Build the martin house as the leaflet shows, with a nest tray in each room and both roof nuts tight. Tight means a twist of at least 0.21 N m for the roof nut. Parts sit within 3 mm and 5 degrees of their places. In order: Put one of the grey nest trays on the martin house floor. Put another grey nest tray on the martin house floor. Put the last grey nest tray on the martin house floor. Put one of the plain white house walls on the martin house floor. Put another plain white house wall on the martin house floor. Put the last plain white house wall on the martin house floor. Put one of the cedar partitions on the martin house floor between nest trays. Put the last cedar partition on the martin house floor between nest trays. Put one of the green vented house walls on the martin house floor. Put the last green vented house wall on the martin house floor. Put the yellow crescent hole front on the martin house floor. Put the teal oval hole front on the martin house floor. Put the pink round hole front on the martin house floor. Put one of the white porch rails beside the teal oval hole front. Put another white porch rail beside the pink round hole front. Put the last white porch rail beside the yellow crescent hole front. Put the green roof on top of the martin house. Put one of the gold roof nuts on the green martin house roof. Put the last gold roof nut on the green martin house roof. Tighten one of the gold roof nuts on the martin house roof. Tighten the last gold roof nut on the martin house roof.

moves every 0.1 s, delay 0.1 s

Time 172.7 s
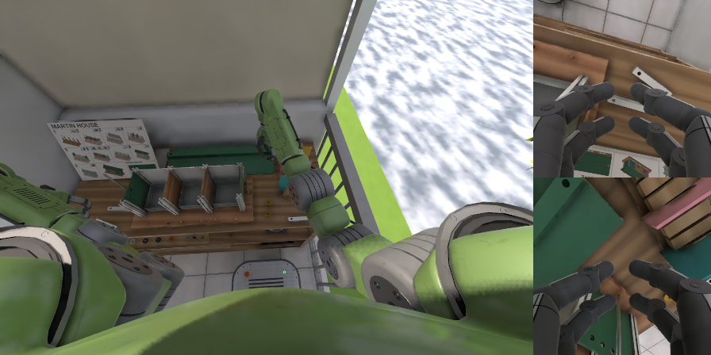C560 R509657374499600497572499430013t518485646i518514646m482514647r482486647e533605304 L336653301499600501406500467013t519514646i518485646m482486646r482515647e405605266

R548499521502530499500
R547500520502529499500
R545503520502529499500
R543505519502529500500
R539505516501525500500
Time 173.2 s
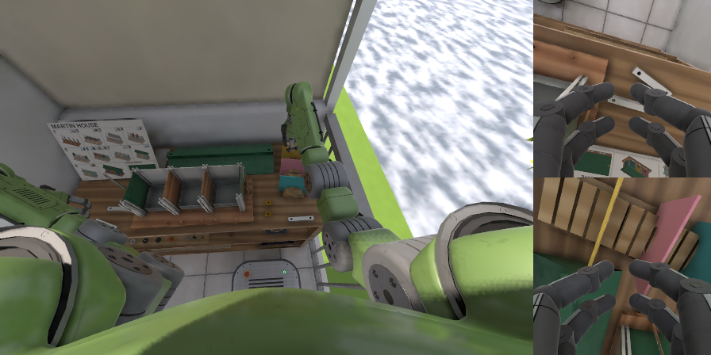C560 R531658384499600500529500404013t518485646i518514646m482515647r482486647e541605309 L336653301499600501406500467013t519514646i518485646m482486646r482515647e405605266

R533505512501520500500
R525506508502515499500
R517505505501510499500
R509502502501505500500
hold
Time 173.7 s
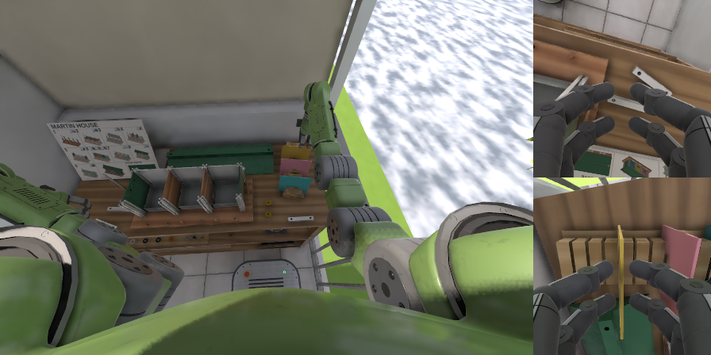C560 R547661391500600501494501400013t518485646i518514646m482515647r482486647e548604314 L335653300499600501406500467013t519514646i518485646m482486646r482515647e404605265

hold
hold
hold
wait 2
R501500499
hold
